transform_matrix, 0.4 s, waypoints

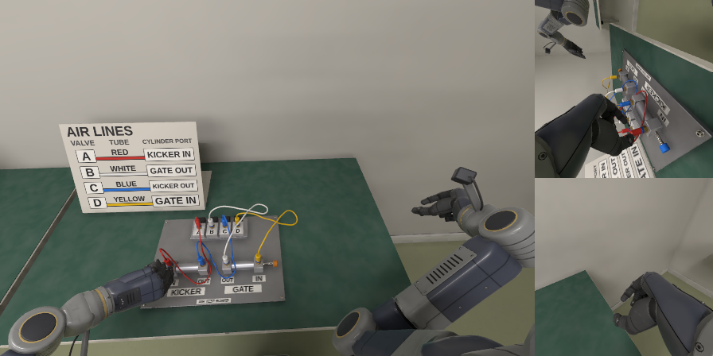R 442 -403 213, 47 33 -82, 57 -82 0, 14, tips 15 27 125, 15 67 126, 7 44 74, -10 40 66, -21 39 60. L 357 251 97, 79 0 -61, 0 100 0, 11, tips 16 -29 124, 15 -66 126, 6 -44 68, -10 -41 60, -22 -41 54. Base. Camera 111 -3 695, 68 -3 -74, -5 -100 0
right matrix: 0.672 0.572 0.470 0.442 0.469 -0.820 0.327 -0.403 0.573 0.001 -0.820 0.213; gripper: 0.014; thumb: 0.015 0.027 0.125; index: 0.015 0.067 0.126; middle: 0.007 0.044 0.074; ring: -0.010 0.040 0.066; little: -0.021 0.039 0.060
left matrix: -0.613 0.004 0.790 0.357 0.005 1.000 -0.001 0.251 -0.790 0.003 -0.613 0.097; gripper: 0.011; thumb: 0.016 -0.029 0.124; index: 0.015 -0.066 0.126; middle: 0.006 -0.044 0.068; ring: -0.010 -0.041 0.060; little: -0.022 -0.041 0.054
base: 0.000 0.000 0.000

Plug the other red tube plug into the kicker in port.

right matrix: 0.672 0.572 0.470 0.443 0.470 -0.820 0.327 -0.404 0.573 0.001 -0.820 0.213; index: 0.015 0.068 0.125; middle: 0.006 0.044 0.074
left matrix: -0.614 0.005 0.789 0.350 0.005 1.000 -0.003 0.251 -0.789 0.002 -0.614 0.129; thumb: 0.015 -0.028 0.124; index: 0.015 -0.065 0.126; middle: 0.006 -0.043 0.072; ring: -0.010 -0.040 0.065; little: -0.022 -0.040 0.058
